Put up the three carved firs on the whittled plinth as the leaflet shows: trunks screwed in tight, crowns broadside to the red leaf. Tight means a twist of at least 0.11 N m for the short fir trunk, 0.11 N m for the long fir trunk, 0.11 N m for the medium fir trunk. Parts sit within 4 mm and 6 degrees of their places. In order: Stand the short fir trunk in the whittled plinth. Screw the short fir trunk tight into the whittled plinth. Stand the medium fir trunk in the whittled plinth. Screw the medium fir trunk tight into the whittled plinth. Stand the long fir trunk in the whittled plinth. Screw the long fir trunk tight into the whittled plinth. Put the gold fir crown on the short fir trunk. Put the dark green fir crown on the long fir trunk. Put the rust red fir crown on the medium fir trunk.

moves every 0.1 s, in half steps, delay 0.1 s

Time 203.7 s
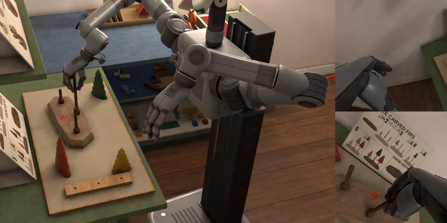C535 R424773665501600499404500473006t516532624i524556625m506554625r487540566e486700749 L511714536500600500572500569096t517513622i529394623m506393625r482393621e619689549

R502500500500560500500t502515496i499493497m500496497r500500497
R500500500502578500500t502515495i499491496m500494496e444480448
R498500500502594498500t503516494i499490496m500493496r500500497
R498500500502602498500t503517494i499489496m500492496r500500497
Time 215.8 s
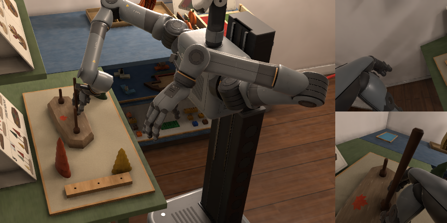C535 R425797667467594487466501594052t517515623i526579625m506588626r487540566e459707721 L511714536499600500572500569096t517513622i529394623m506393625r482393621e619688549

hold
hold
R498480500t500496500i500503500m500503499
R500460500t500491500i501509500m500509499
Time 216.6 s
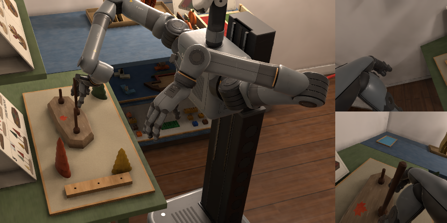C535 R426784667467594487465501594077t517500624i528594625m506594625r487540566e464701727 L511714536499600500572500569096t517513622i529394623m506393625r482393621e619688549

R500408500500498500500
R500396500e529466521
R502394498502498498500
R506402488504498492500
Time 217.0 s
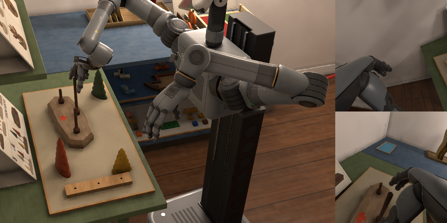C535 R425762667467594487464501593083t517497623i528596625m506597624r487540566e470695732 L511714536500600500572500569096t517513622i529394623m506393625r482393621e619688549

R525436457509498484500
R543474423511498476500
R551506408513498472500e457472396
R553524406513498470500e470460385
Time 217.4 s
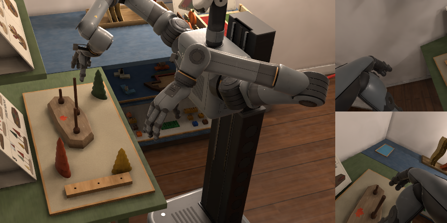C535 R433751655481598492463500593083t517497623i528596625m506597624r487540566e463690717 L511714536499600500572500569096t517513622i529394623m506393625r482393621e619688549

R555532410511498472500e484460383
R555536416509498478500e492470388
R553538418504498486500e494488396
R555538416e493506406
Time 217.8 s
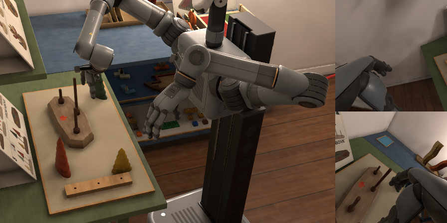C535 R446758636499600501462499592083t517497623i528596625m506597624r487540566e461683692 L511714536499600500572500569096t517513622i529394623m506393625r482393621e619688549

R557540416e497518410
R555540418498498500500
R557540416498496500500
R557538416
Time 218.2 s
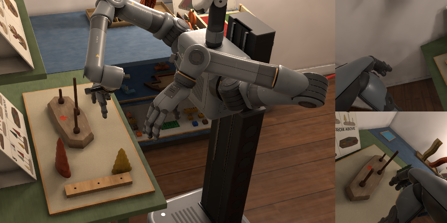C535 R458767617500600501460499592083t517497623i528596625m506597624r487540566e461688671 L511714535500600500572500569096t517513622i529394623m506393625r482393621e619689549

R553538422
R548540430498498500500
R542540437
R536540445498498500500
